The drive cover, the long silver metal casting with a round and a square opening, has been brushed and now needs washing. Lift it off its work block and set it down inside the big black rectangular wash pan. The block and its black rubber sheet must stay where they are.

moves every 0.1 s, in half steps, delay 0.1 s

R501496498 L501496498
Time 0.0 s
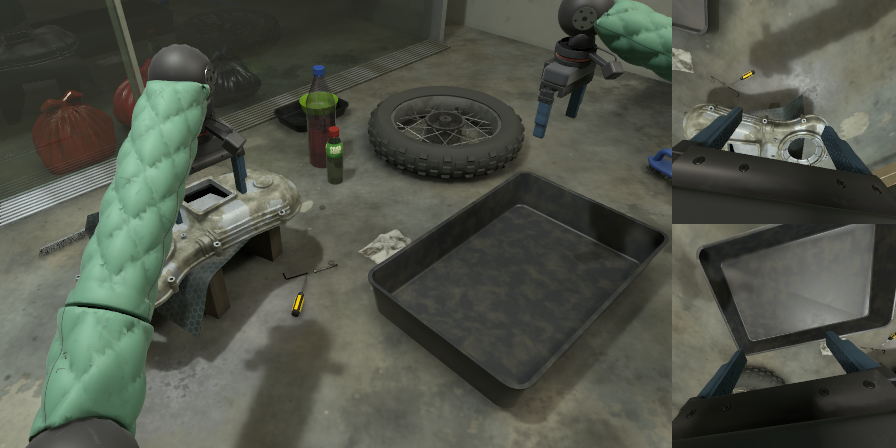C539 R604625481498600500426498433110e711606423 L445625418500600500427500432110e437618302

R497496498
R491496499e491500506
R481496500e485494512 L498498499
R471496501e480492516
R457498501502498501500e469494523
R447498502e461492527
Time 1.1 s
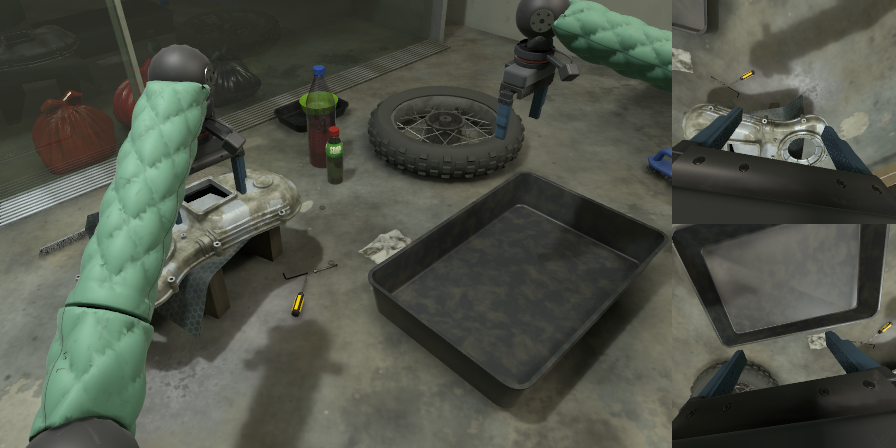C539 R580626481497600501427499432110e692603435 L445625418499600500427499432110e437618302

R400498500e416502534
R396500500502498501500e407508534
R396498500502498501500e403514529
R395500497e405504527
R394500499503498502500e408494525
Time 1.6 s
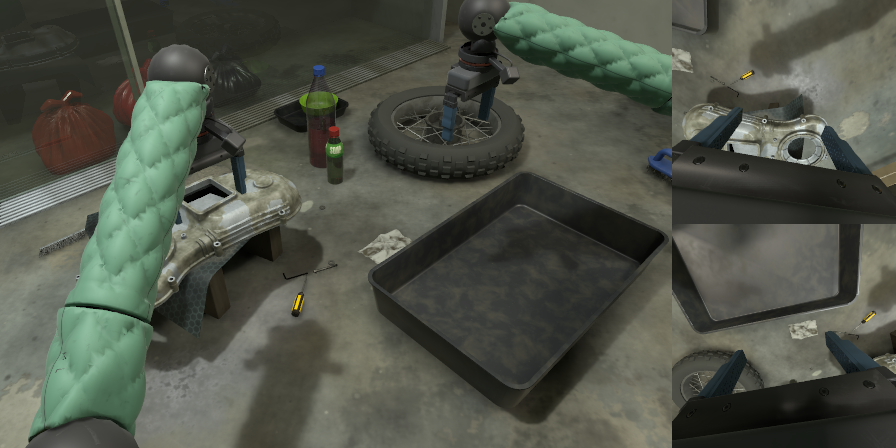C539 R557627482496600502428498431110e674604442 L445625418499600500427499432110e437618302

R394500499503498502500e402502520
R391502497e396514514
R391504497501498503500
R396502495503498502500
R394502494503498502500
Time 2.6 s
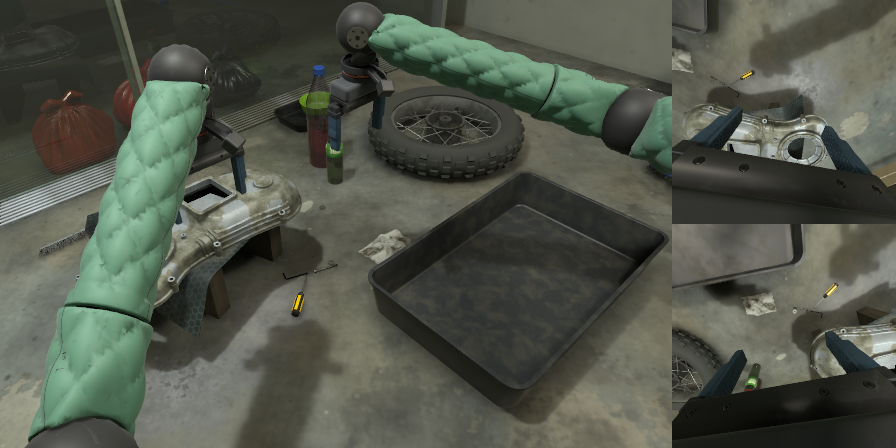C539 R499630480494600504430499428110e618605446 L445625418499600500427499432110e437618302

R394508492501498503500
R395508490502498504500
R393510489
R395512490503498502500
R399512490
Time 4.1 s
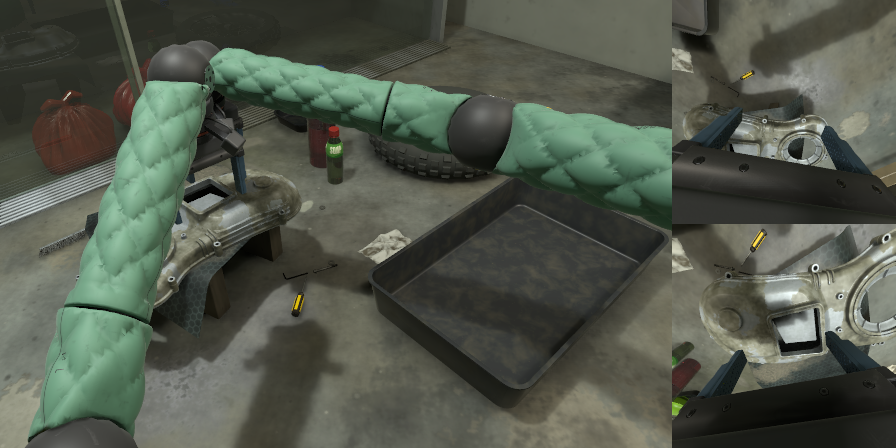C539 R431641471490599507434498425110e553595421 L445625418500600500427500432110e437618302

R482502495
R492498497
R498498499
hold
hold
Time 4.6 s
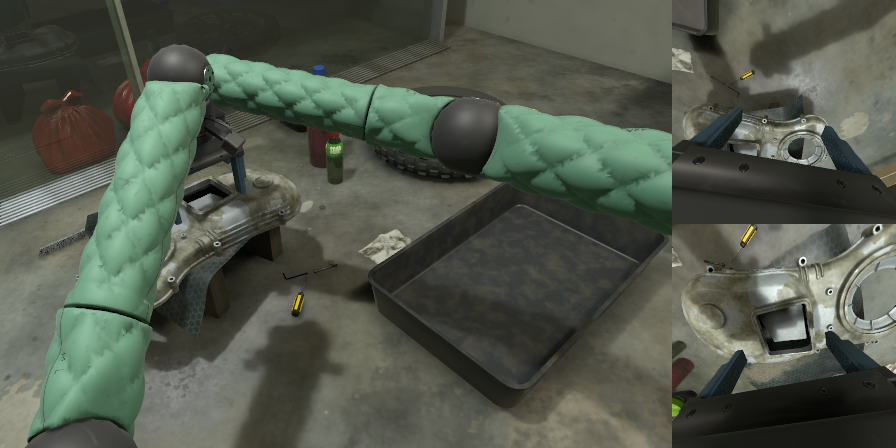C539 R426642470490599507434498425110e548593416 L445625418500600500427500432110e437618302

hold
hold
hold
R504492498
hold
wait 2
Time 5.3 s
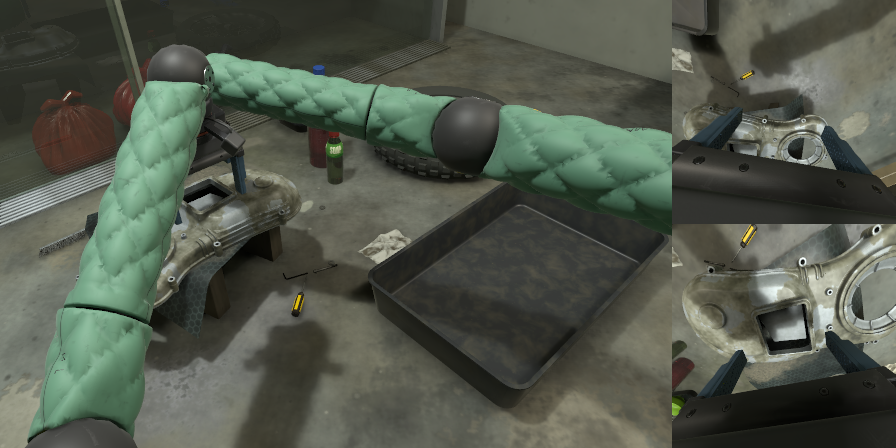C539 R426642470490599507434498425110e548593417 L445625418500600500427500432110e437618302

R503498499
R504500498
R504504498
R504508498
R504510498
R505508496
R505508496
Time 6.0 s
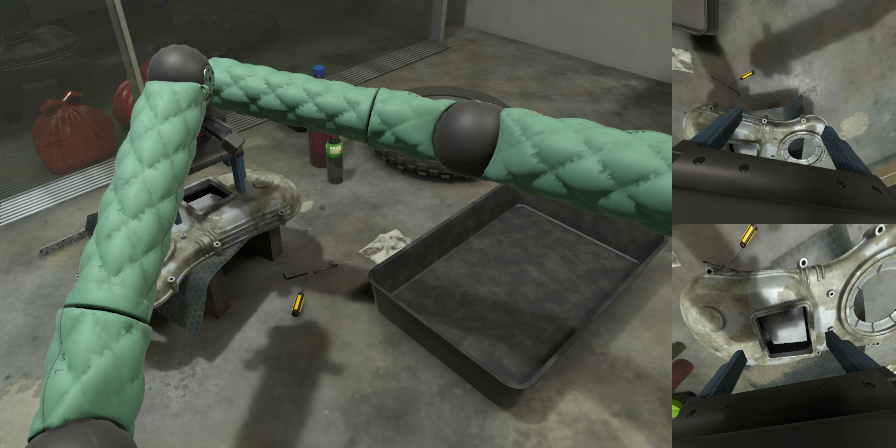C539 R426644469490599507434498425110e549595417 L445625418500600500427500432110e437618302

R507508497
R505510496
R504508498
R502508497
R505508496
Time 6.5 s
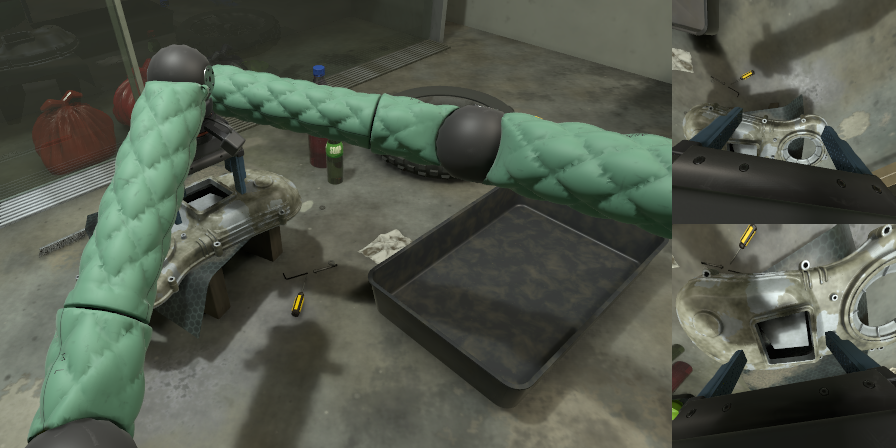C539 R427647469490599507434498425110e550597417 L445625418500600500427500432110e437618302

R503508495
R504508498
R502508497
R505508496
R503508495
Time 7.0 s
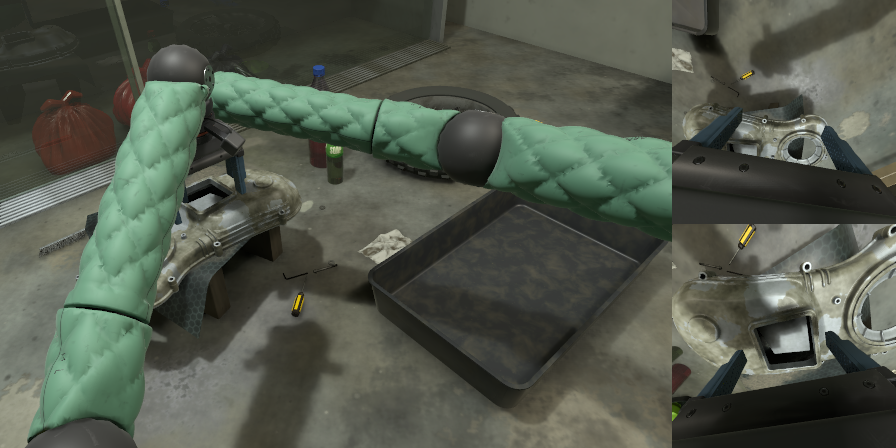C539 R428650468490599507434498425110e551599418 L445625418500600500427500432110e437618302

R504508498
R501510498500498500500
R501510498
R501508498
R503508499
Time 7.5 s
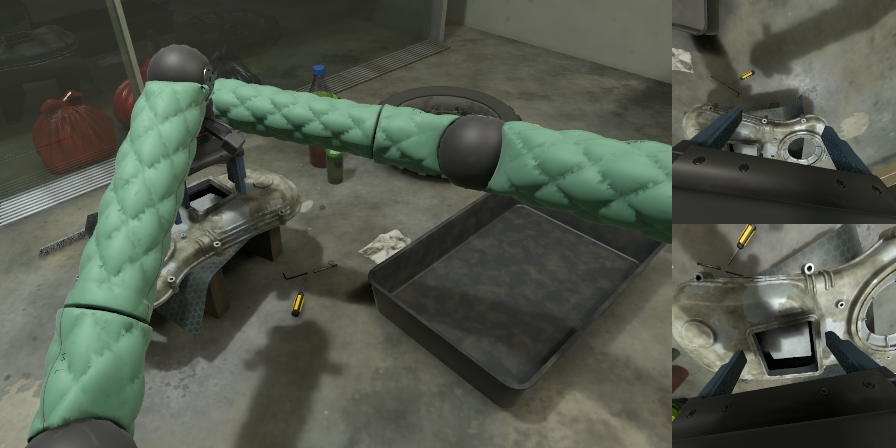C539 R428654468490599507435499424110e551601417 L445625418500600500427500432110e437618302

R501508498
R501508498
R501504498
R502504501
R502504501
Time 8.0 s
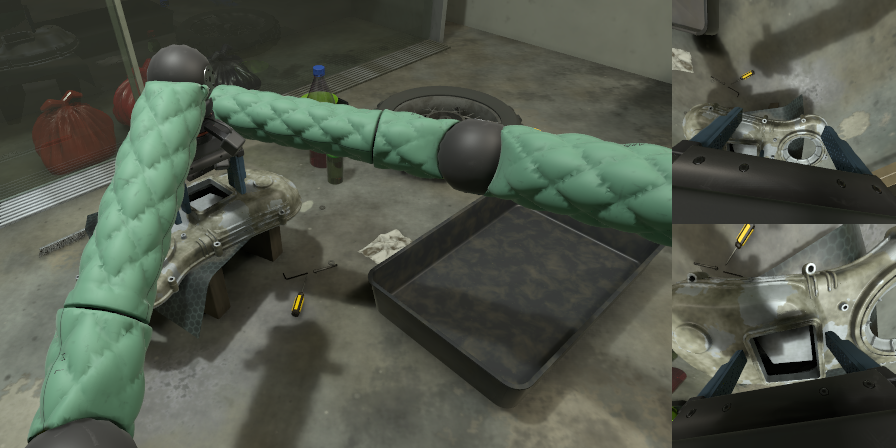C539 R428656467490599507435498424110e551602417 L445625418500600500427500432110e437618302

R503504499
R503502499
R503500499
R501500498
R501502498
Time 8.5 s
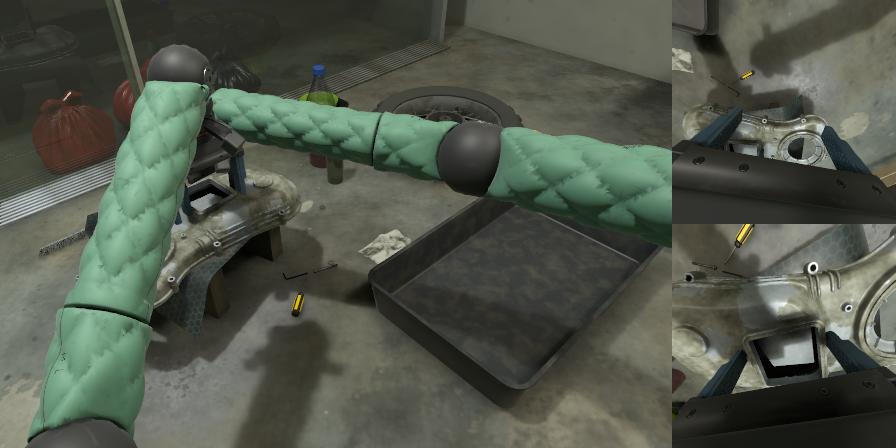C539 R428658468490599507435499424110e551603417 L445625418500600500427500432110e437618302

R501502498
R501502498
R503498499
hold
hold
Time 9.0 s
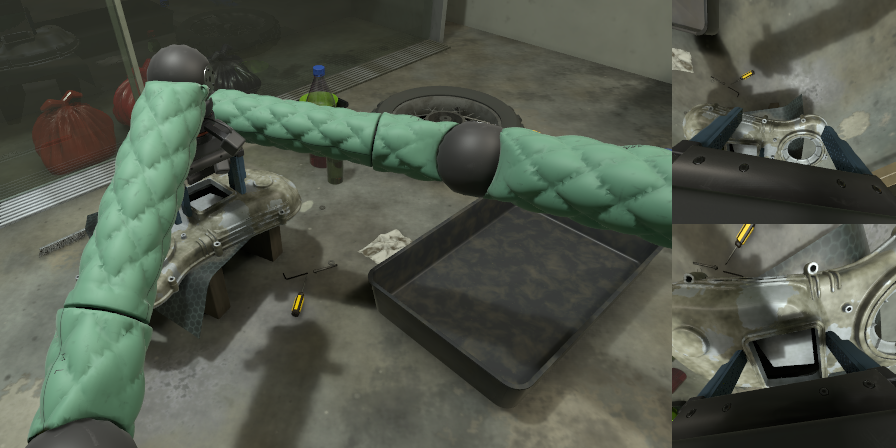C539 R428658468490599508435499424110e550603416 L445625418500600500427500432110e437618302

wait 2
R501498498
R501498498500500500460
R501498498500500500460
R501498498499502502460
hold
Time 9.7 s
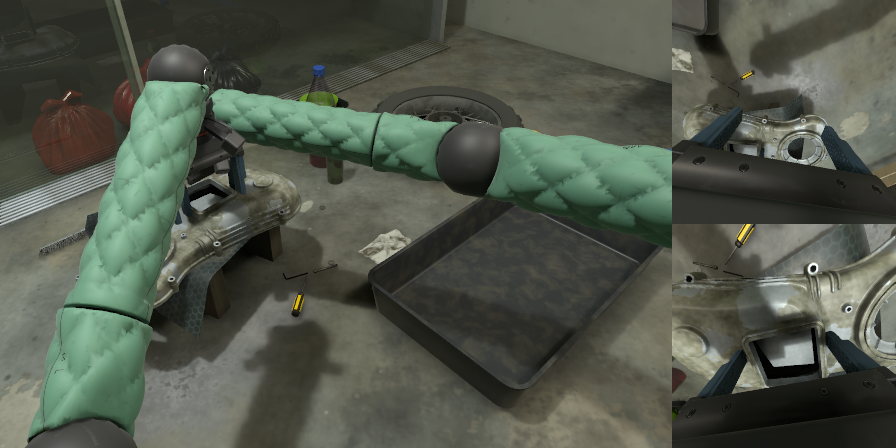C539 R428658468490599508435499424110e550603416 L445625418500600500427500432110e437618302

R503496499499500502490
R503496499499500502490
R503496499499500502490
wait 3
R503494499
R503492499
R503490499
R503486499
R503484499
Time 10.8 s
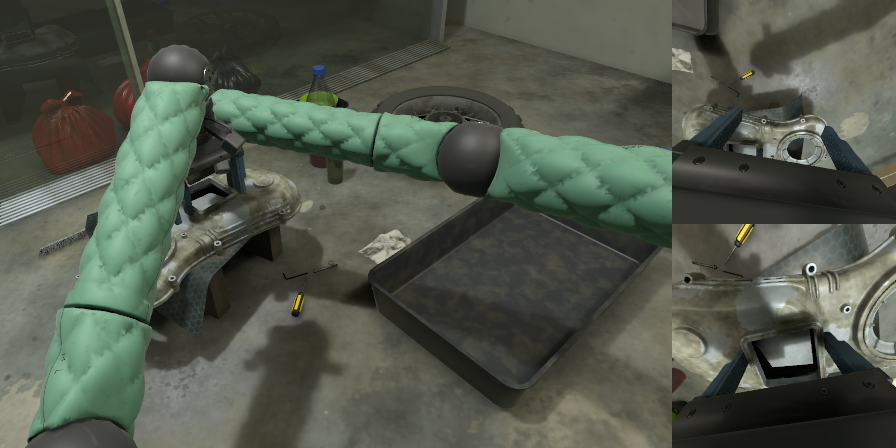C539 R428658468490599508435499424103e551603417 L445625418500600500427500432110e437618302

R501480498
R500476500
R500474500
R501474498
R501474498
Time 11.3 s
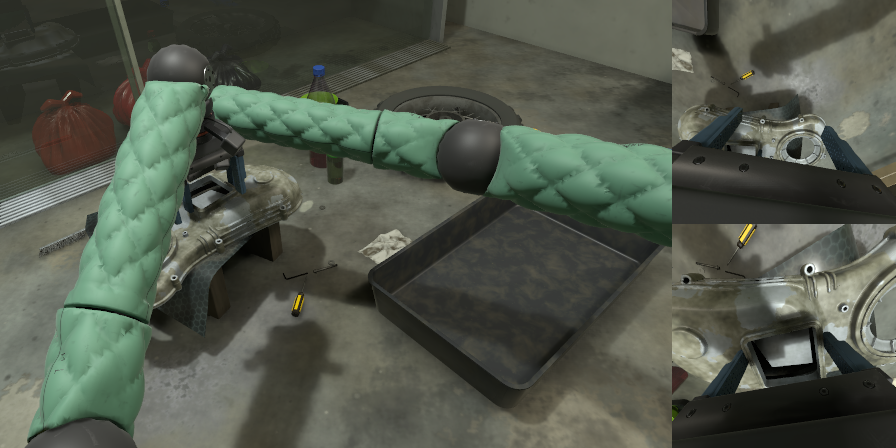C539 R428656468491599508435500424103e551602417 L445625418500600500427500432110e437618302

R501474498
R501474498
R501476498
R502486497500500500460
R501494498500500500460
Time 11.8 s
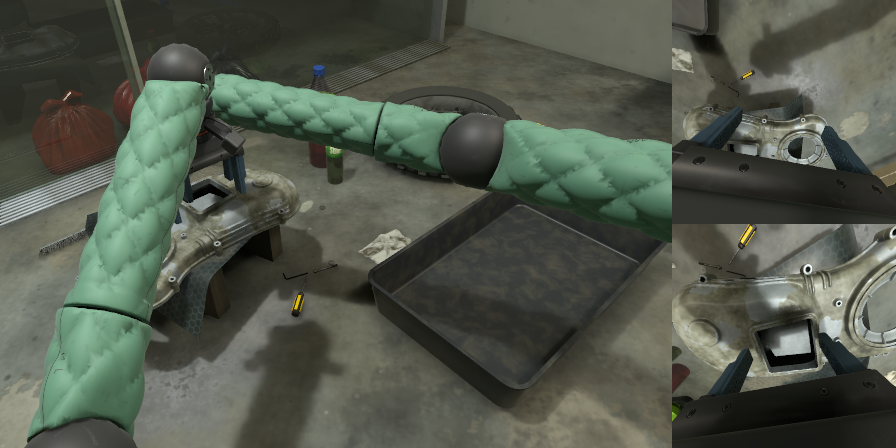C539 R428651468489599507435498424093e552600418 L445624418500600500427500432110e437618302

R501496498500500500460
R501498498500500500460
R503496499500500500460
R503496499500500500460
R503496499500500500479
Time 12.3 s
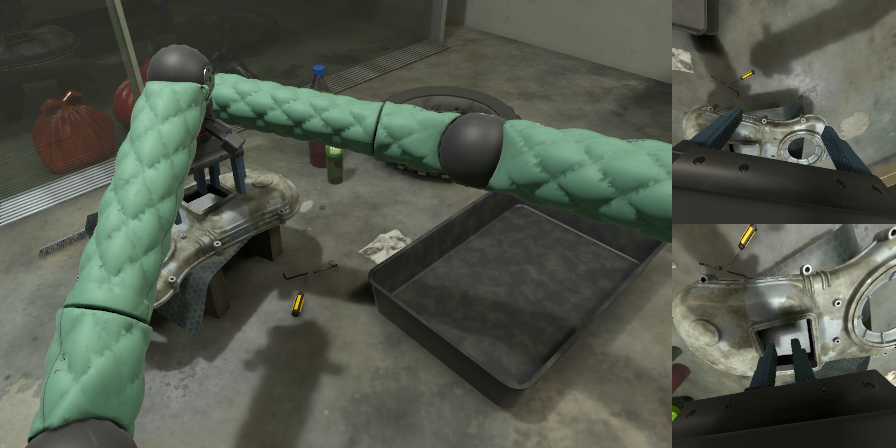C539 R428650468489599507435499424000e551600418 L445625418500600500427500432110e437618302

hold
hold
hold
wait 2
R502496501500500500528 L494498498500500500472e498498499
L488500497e489488491
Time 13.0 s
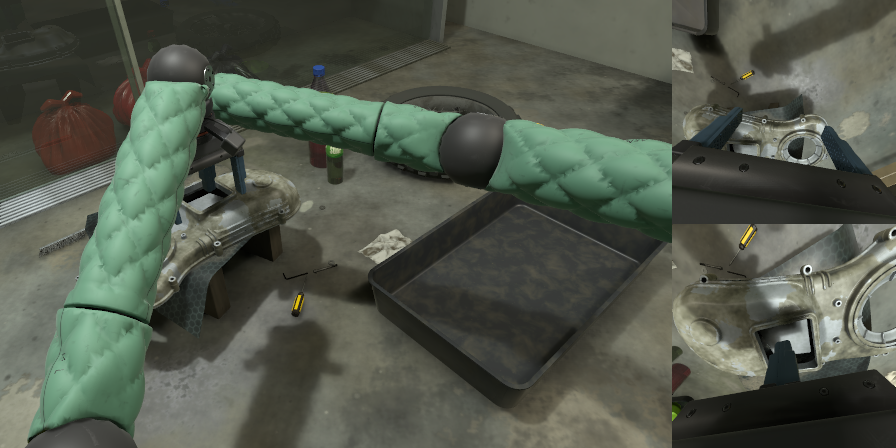C539 R428650468490599507435499424000e551600418 L445625418500600500427500432110e437617302

R503496502 L473502494500498500500e480476483
R507498504 L459504493500496500500e473466478
R510498506 L446506492500494500500e468454472
R509498508 L435510490500494500500e466446469
R511498509 L425512488500494500500e467442467
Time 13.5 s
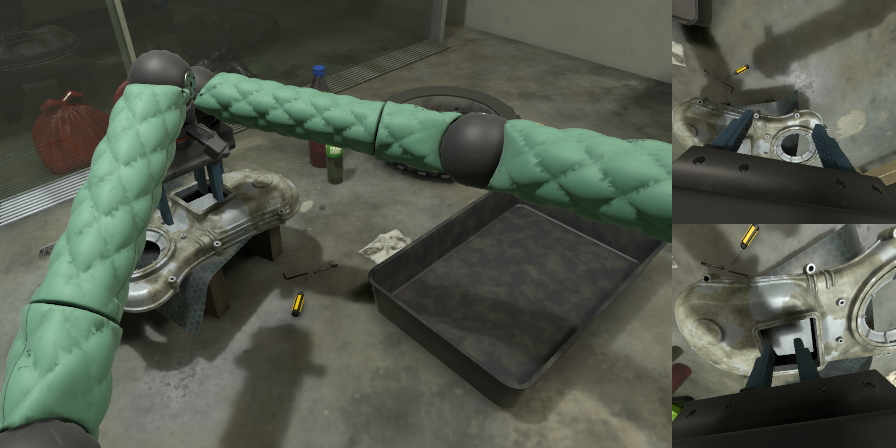C539 R429651469490599507435499424028e552600418 L437626416500600500428499430082e431610297

R512498510 L418518488500494500500e477460473
R516500512 L411522491502494501500e488484485
R513498513 L409530494502492501500e498502496
R513500513500502500500 L408534496502492501500
R511498512 L413538499500492500500
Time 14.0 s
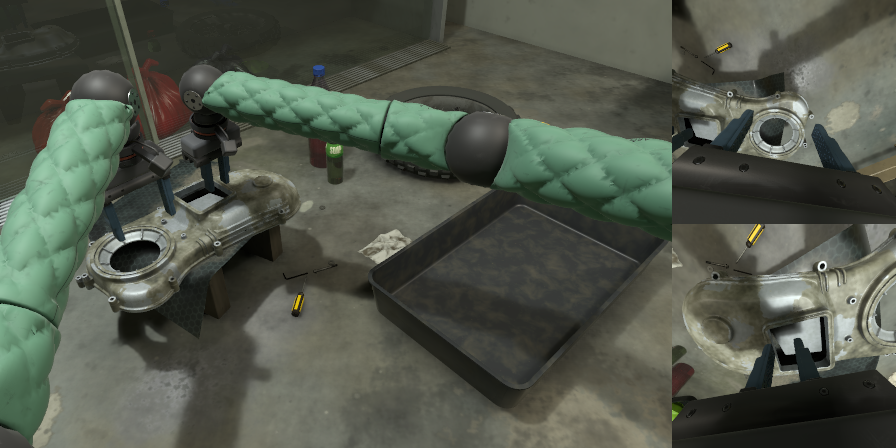C539 R432651472490599507434499424028e555601420 L413633414500600500433500426082e425600291

R513498513 L419542505500492500500
R513498513 L428544509501494503500
R512498510 L438546512501494503500
R511498509 L448546514
R509498508 L463542517500496500500
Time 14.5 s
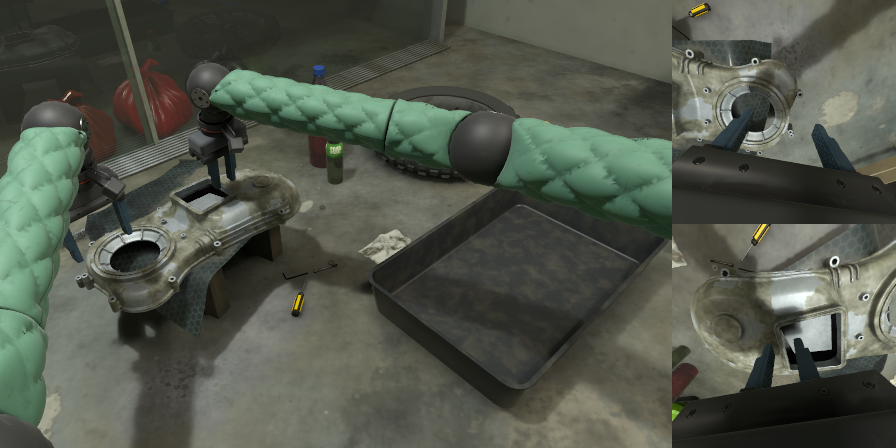C539 R435652475490599507434499425028e557601422 L393645416500600500438500422082e428601296

R507498507 L471534515501496503500
R507496504 L484522514501496503500
L490512508
L496504502
hold
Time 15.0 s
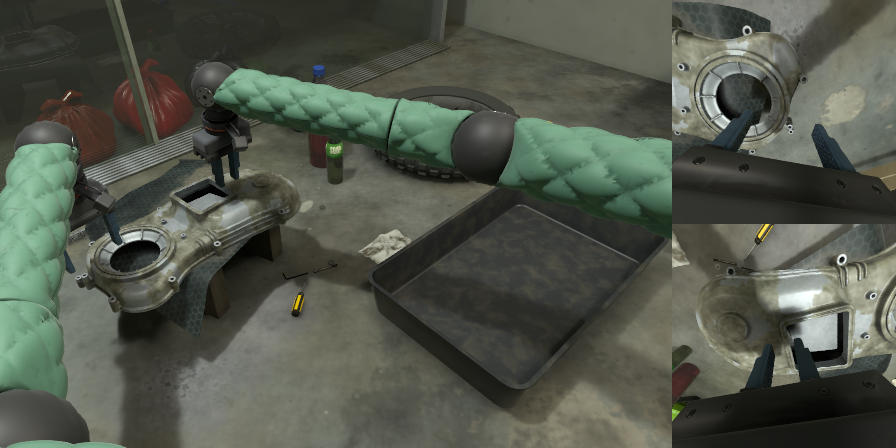C539 R436652477490599507434499425028e557601422 L387652419499600500440500420082e430602300

hold
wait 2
R502496501
L503492499
hold
hold
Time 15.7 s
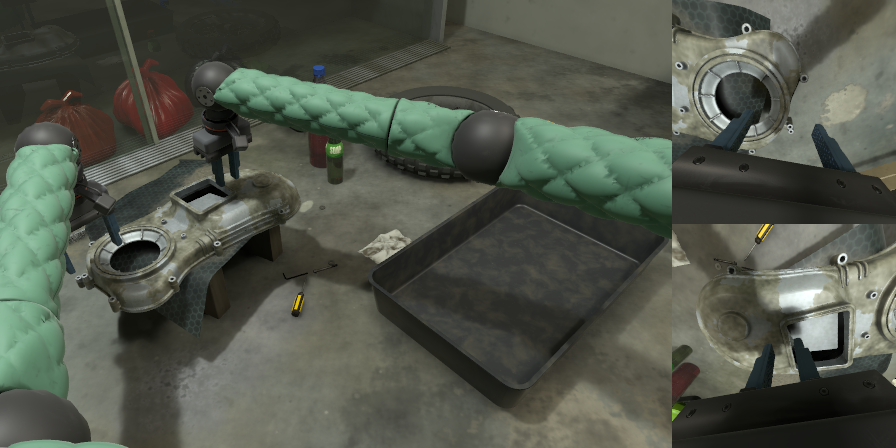C539 R436652477490599507434499425028e557601422 L387652419499600500440500420082e430602300

hold
L502496501500500500481
R501498498
L502498501
R501498498 L500502500500502500500
R501498498 L502504501
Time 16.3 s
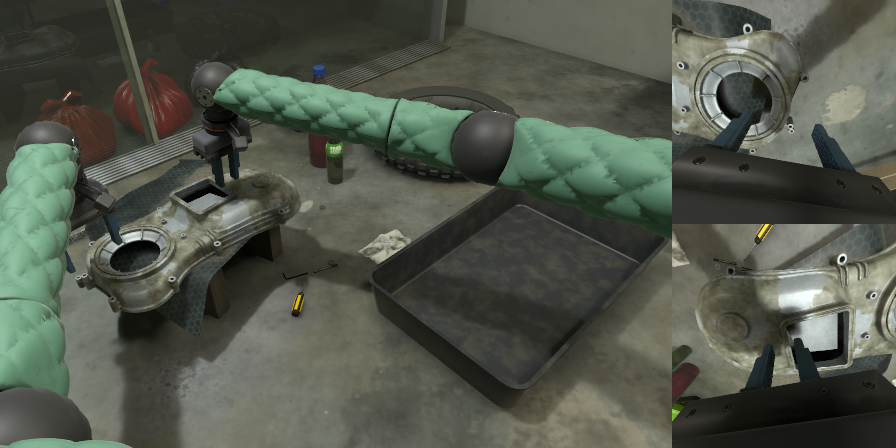C539 R436652477490599507434499425028e557601422 L387653419499600500439500420068e431602301

R501500498499502502500 L502506501500502500500
L503506502500504500500
R503500499 L502508504
R502500497 L502506504500504500500
L501508503
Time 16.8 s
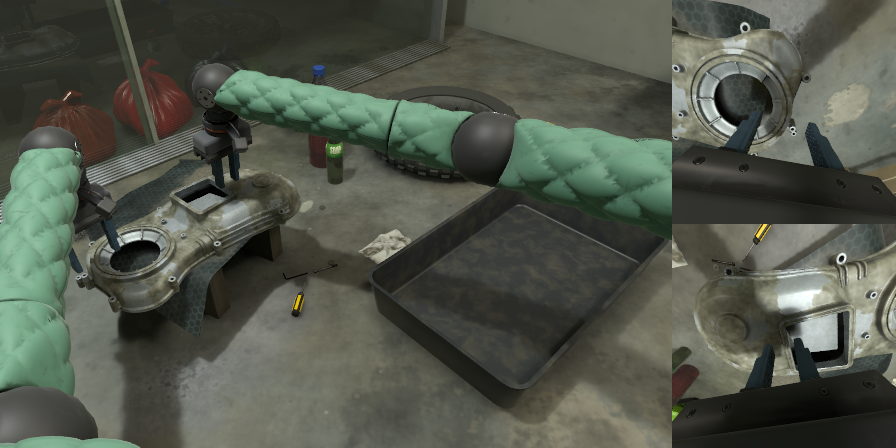C539 R436653477489599507433498426028e557602422 L387655420500600500438500422063e431603301

R501500498 L502508501500502500500
L502508501500502500500
R499500497 L501506503500504500500
R501500498 L501506503e512502515
R501500498500502500500 L502506504502502501500
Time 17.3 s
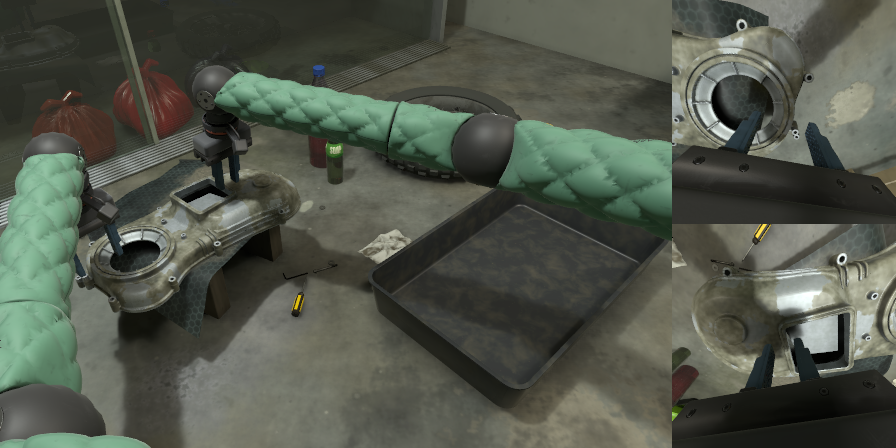C539 R435654476489599507433498426028e557602422 L387658420500600500435500424063e432604303

R501500498 L501506503502502501500
R499500497 L503508502500504500500
R501500498 L503508502
R501500498 L502508504500504500500
R501500498 L501508503
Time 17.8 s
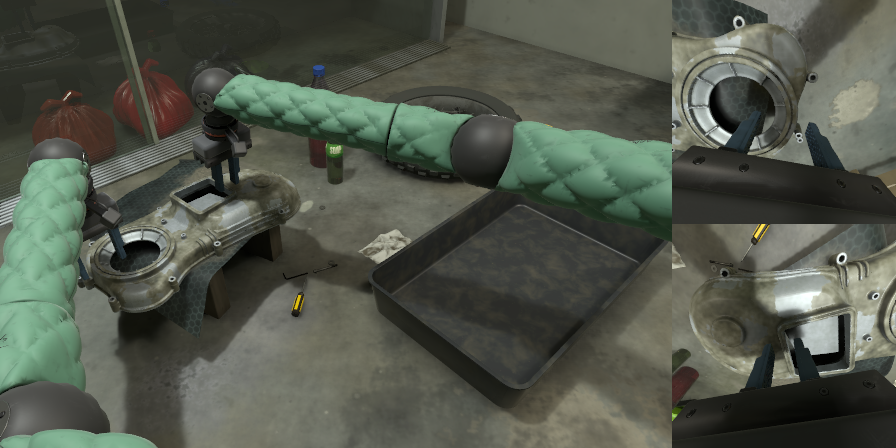C539 R435655476490599507433498426028e557603421 L388661421500600500434500425063e433604303

R501502498 L502508501
L503508499
R501500498 L503508499
R503500499 L501508498
R503500499 L500508500
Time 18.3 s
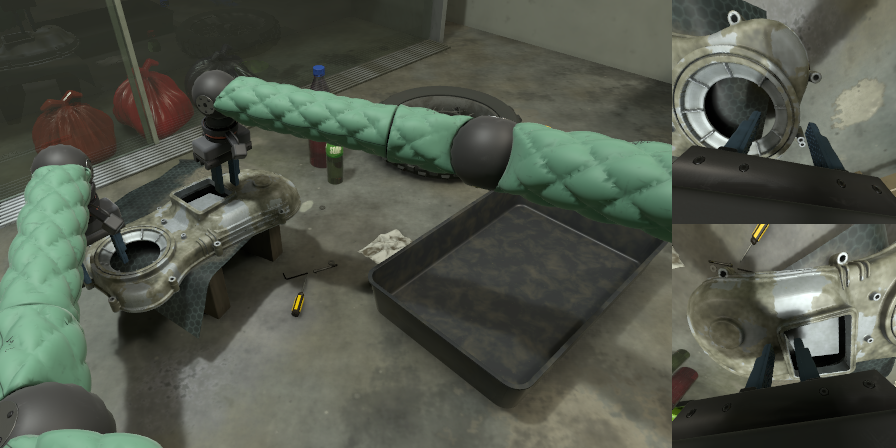C539 R435656476490599507433498426028e557603421 L388664422500600500433500426063e434606304

R503500499 L500508500
R501500498 L503508499
R501500498 L501508498
R501500498 L501510498
R501500498 L501508498
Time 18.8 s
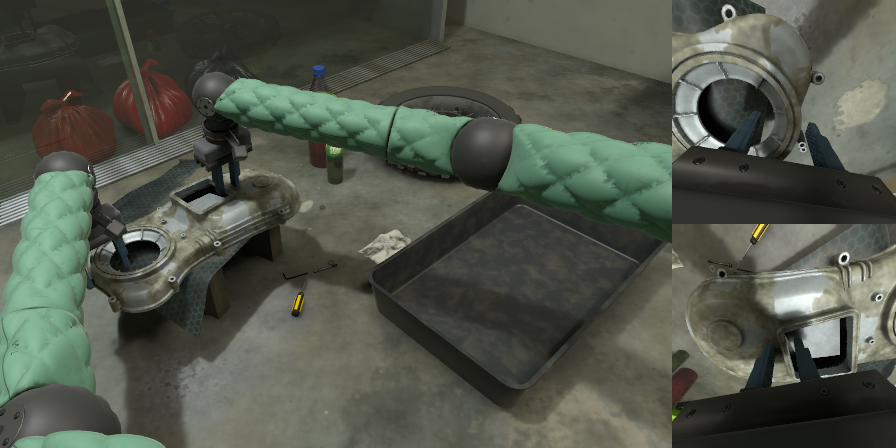C539 R435656476490599507433498426028e557604421 L388667422500600500433500426063e434607305

R501500498 L501508498
R501500498 L500506500
R503500499 L502508501
R503500499 L503506499
R502500501 L501506498
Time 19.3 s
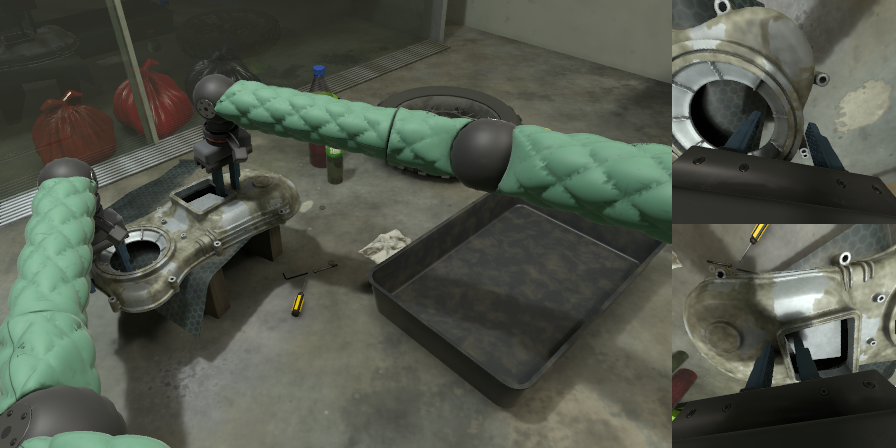C539 R435657476490599507433498426028e557604421 L388671422500600500433500426063e435608305

L501504498
R501498498
L502500501
hold
hold
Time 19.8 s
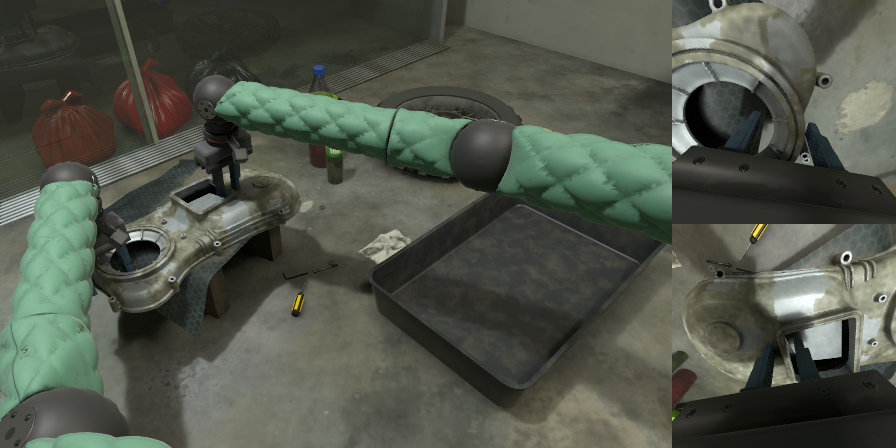C539 R435658476490599507433498426028e557604421 L388672422500600500433500426063e435609305

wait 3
R501498498
hold
hold
R501498498499500502472 L501496498500500500460
L501496498500500500460
L501496498500500500460
L505494503500500500461
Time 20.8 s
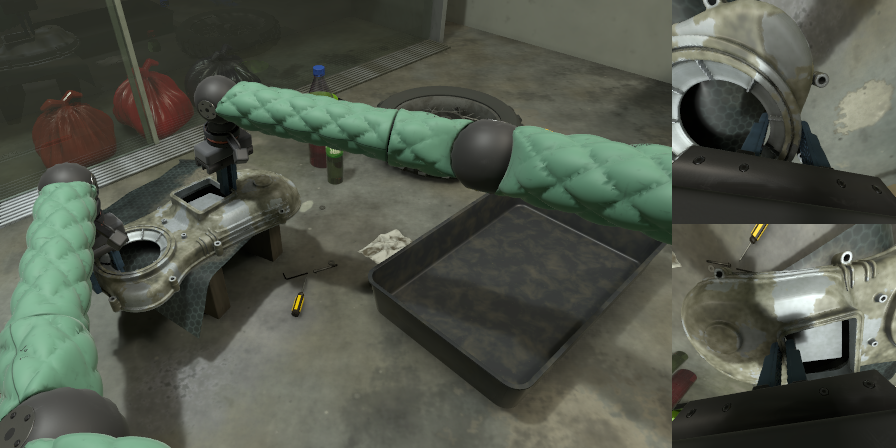C539 R435658476489599507433498426009e557604421 L387672421500600500433500426039e435609305

hold
hold
hold
L507496504504504498500
hold
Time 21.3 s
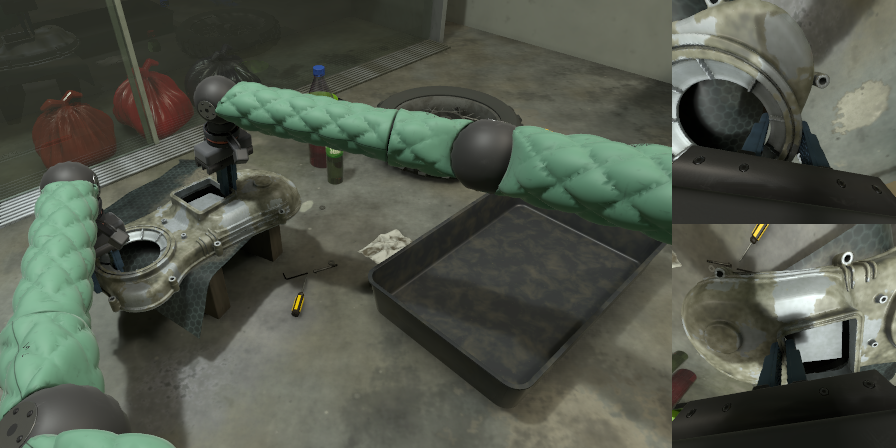C539 R435658476490599507433498426009e557604421 L387672421499600498434498425038e436609306

hold
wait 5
L508494503
hold
R499494497 L505492503
R499490497 L507490504
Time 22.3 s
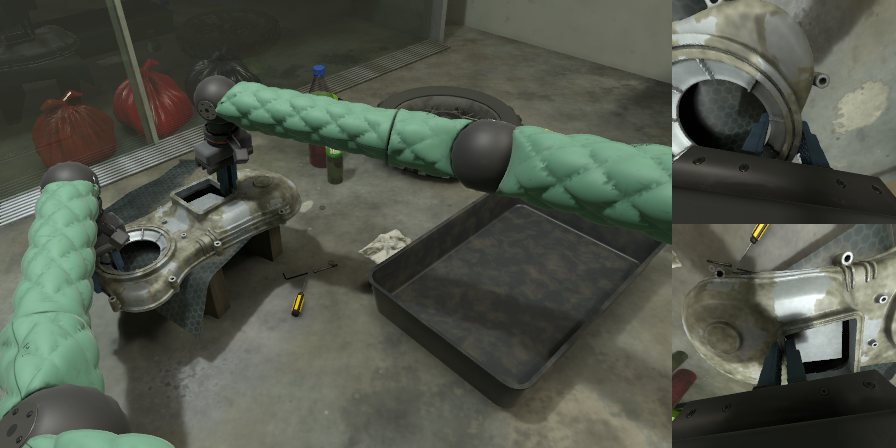C539 R436658476490599507433498426009e557604421 L387672421499600499434498425038e436609306

R499488497 L508488503
R499486497 L508484503
R497482498 L505482503
R497480498 L505480503
R497480498 L505482503
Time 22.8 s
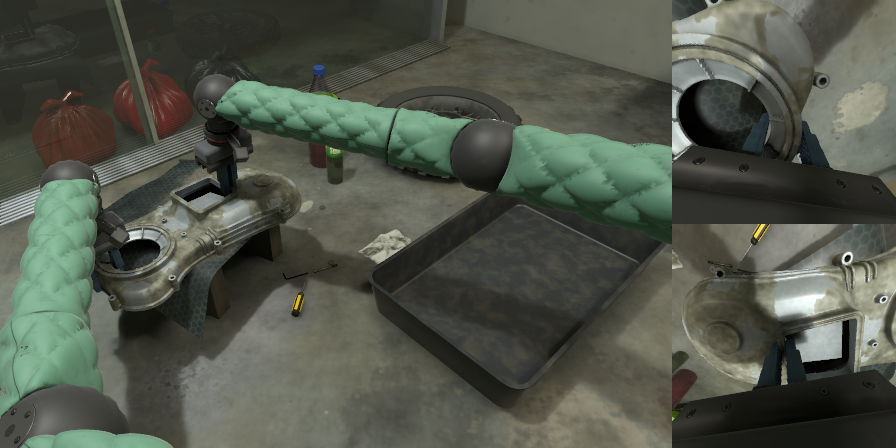C539 R436657476490599507433498426009e557604421 L387671421499600498434498425038e435608305

R498482499 L505482503
R498484499 L505484503
hold
L505488503
hold
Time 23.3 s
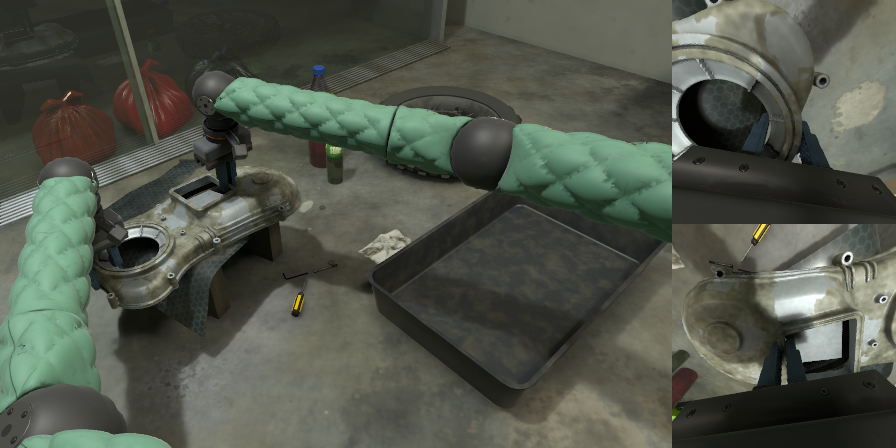C539 R436656476490599507433498426009e557603421 L387670421499600498434498425038e435608305

hold
hold
hold
R499486497 L507486504
R498484499 L507484504
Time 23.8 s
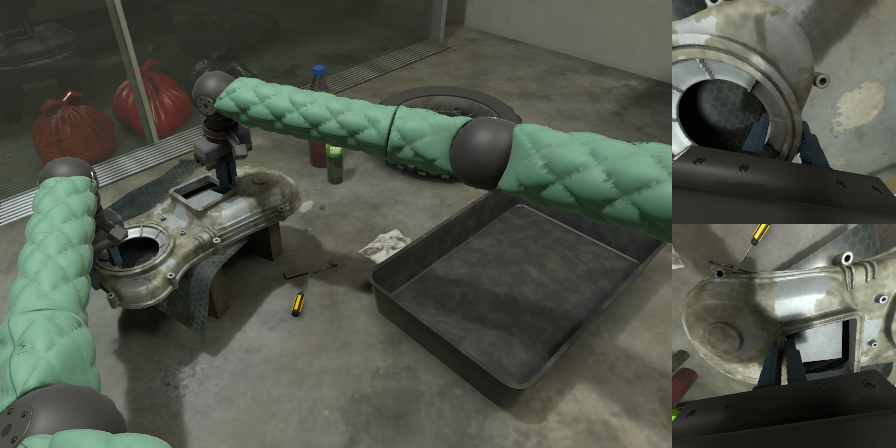C539 R436656476490599507433498426009e557603421 L387670421499600498434498425038e435608305

R498478499 L507478504
R498472499 L506472502
R501464498 L508466503
R504460498 L511462502e500492504
R511458498 L519460503
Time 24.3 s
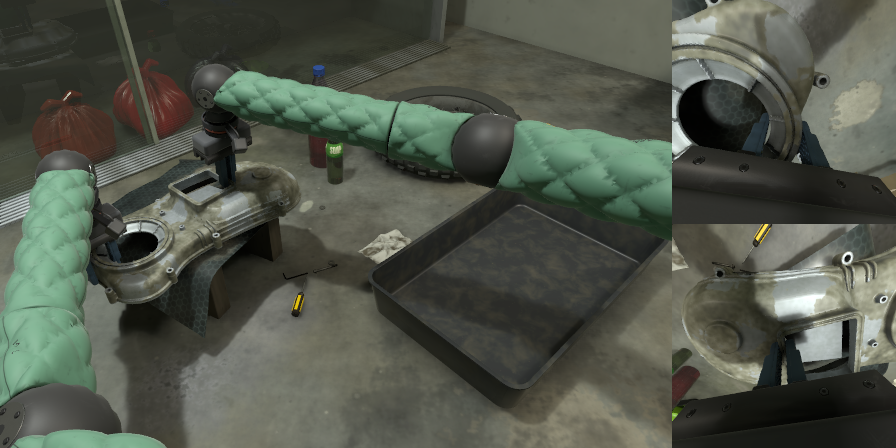C539 R436651476490599507433498426009e558602423 L388666421499600498434498425038e434606304

R520458498 L527458503
R532462499e530502519 L538464503
R542468498 L548468502
R549472498 L558474502
R555478499 L562480504
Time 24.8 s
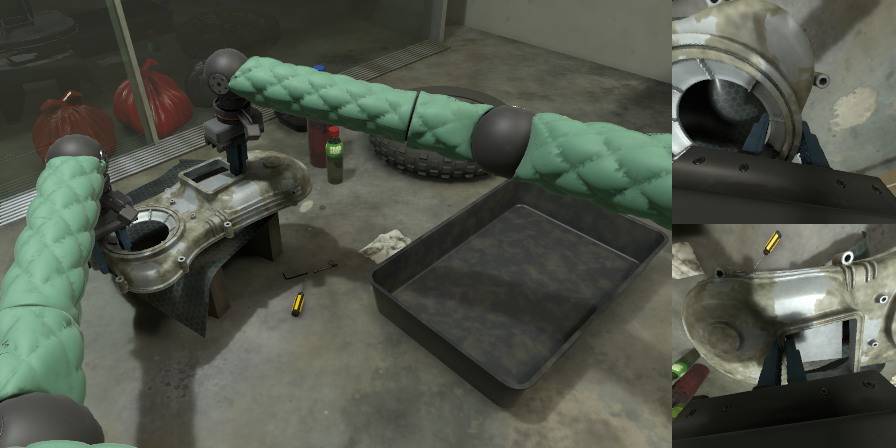C539 R444645476490599507433498426009e566602428 L395659421498600498434498425038e432605301

R562482499 L569484504
R565484499 L573486504
R567484500 L576486503
R569486499 L579486503e503518495
R575488498 L583488503
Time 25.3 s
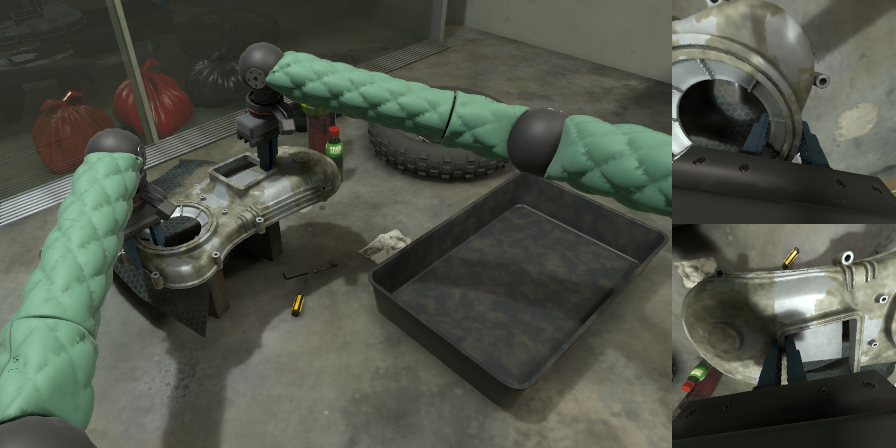C539 R462643476490599507433498426009e587608437 L414658421498600499434498425038e431610297

R576488496 L583488503
R579490496e575516520 L586492503
R577490495 L584492502
R582490498 L589490502
R579492498 L589490502
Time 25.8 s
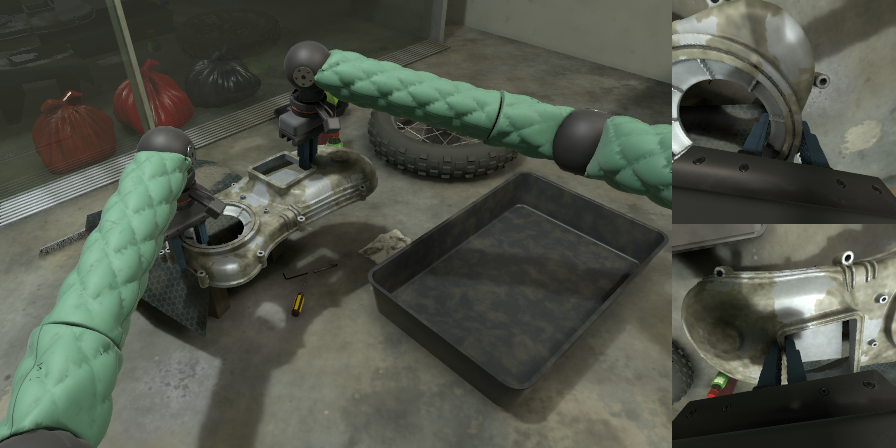C539 R481643476490599507433498426009e604611441 L432657421498600498434498425038e432613296

R579492498 L588494504
R580494497 L588494504
R580494497 L588494504e514518511
R579494496 L589492502
R579494496 L589494502
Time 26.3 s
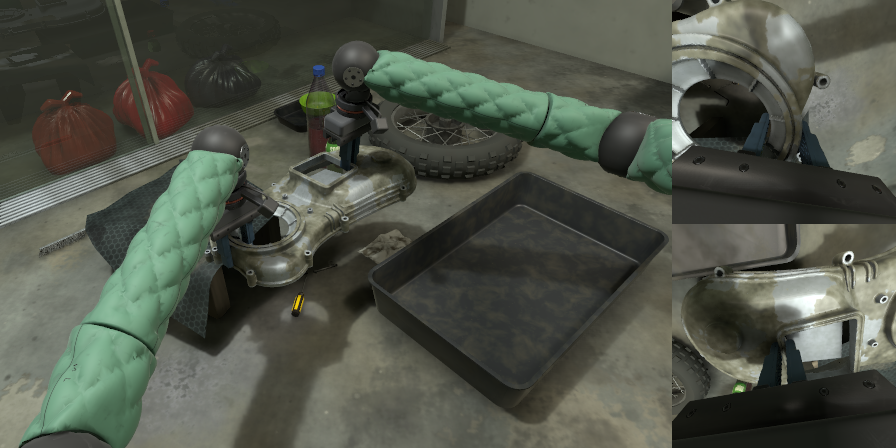C539 R502644476489599507432498426009e625614444 L453657421498600498434498425038e434617298

R578494497 L589496502
R578494497 L589496502
R580494497e578496497 L591496503
R579496496 L588494504
R580496497 L591496503
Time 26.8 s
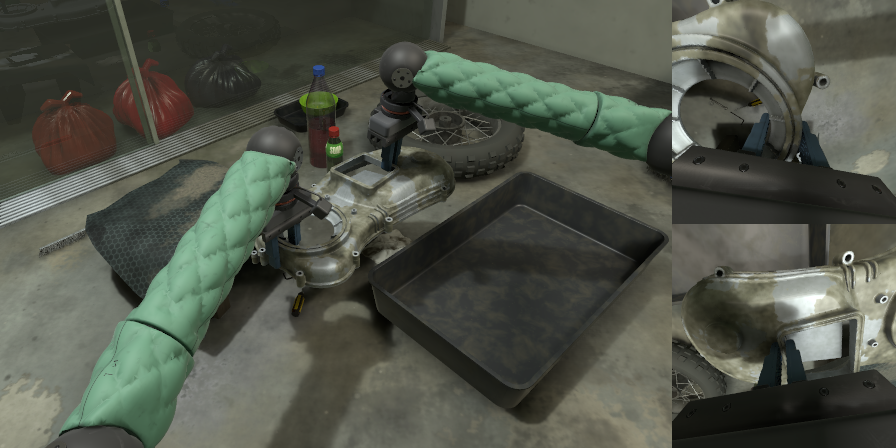C539 R523645476489599507433498426009e646615444 L474658421498600498434498425038e439621302

R580496497 L591496503
R579496496 L586498503e525518523
R579496496 L586498503
R580496497 L587498501
R582498498 L589498502e526512526
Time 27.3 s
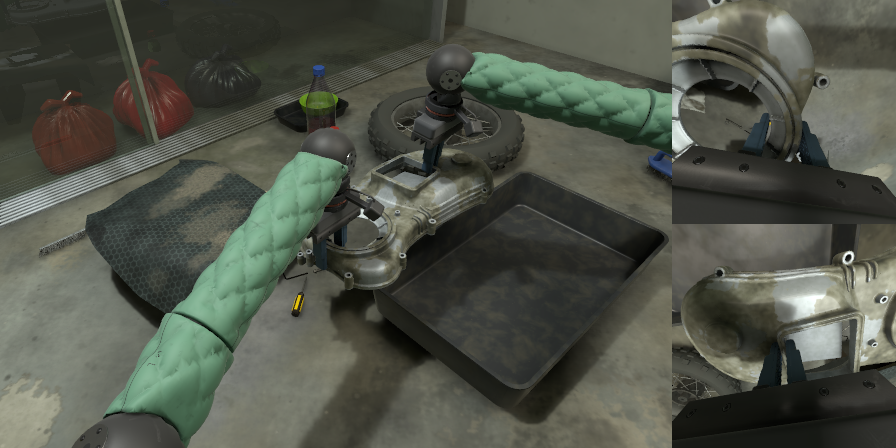C539 R544646476489599507433498426009e668612441 L495660421498600498434498425038e444625308

R582500498 L589500502e517488530
R579500498 L589500502e518486531
R578500497 L586500503e527502529
R580500497 L589502502
R580502497 L589500502
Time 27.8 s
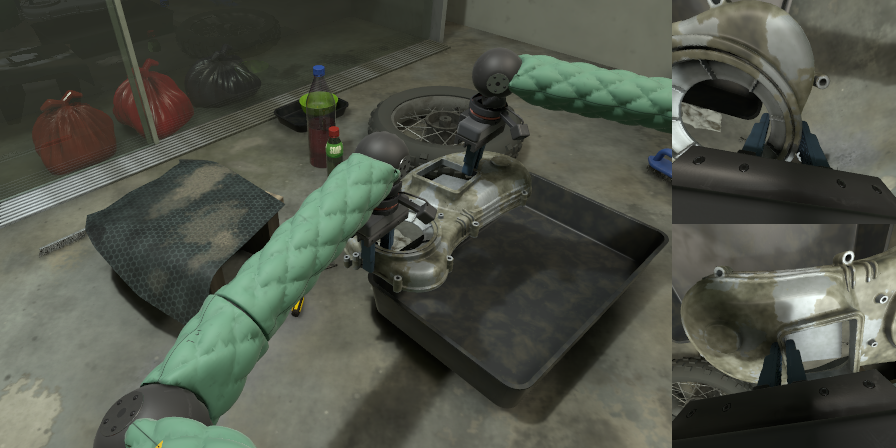C539 R567649476489599507432498426009e692605434 L519662421498600498434498425038e452625317

R579502496 L588502504
R573504497 L582504505
R573506497 L581506504
R571506496 L582506502
R568508494 L577506502
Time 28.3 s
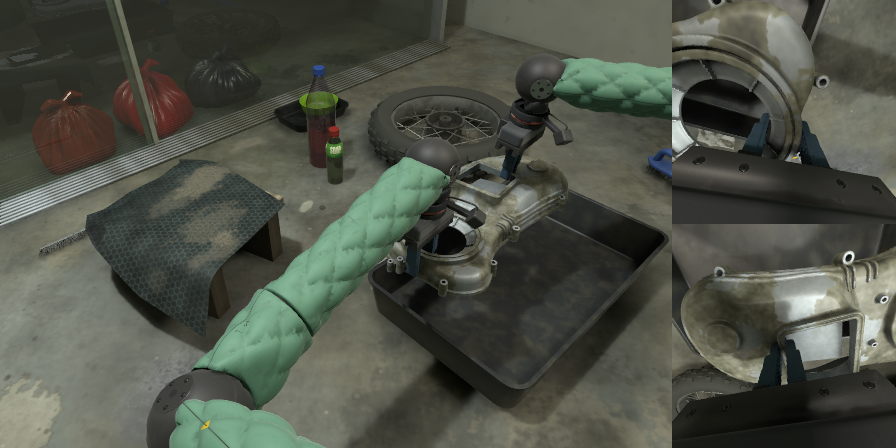C539 R587652476489599507432498426009e710595427 L538665421498600498434498425038e462630324

R564508496 L574508502e537516524
R560510495 L569510504
R554512497 L565510506
R548514495 L559512504
R545516496 L554514504
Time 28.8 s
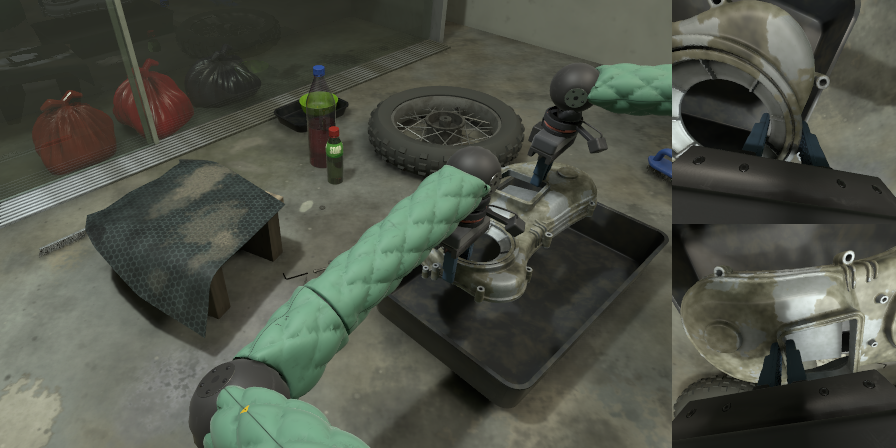C539 R601656476489599507432498426009e720587421 L553670421498600498434497425038e469632329

R537516495 L547514504
R531516496 L540516504
R521518497 L534516503
R514518497 L524516503
R507516497 L517514504
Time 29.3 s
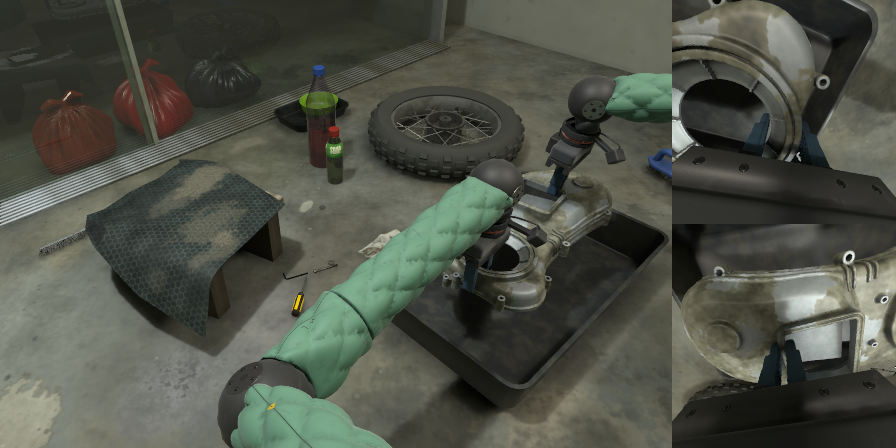C539 R610663476489599507432498426009e726581417 L562676421498600498434497425038e476636332

R502510497 L512510503
R498504496 L510504504
R498500496 L508498503
hold
hold
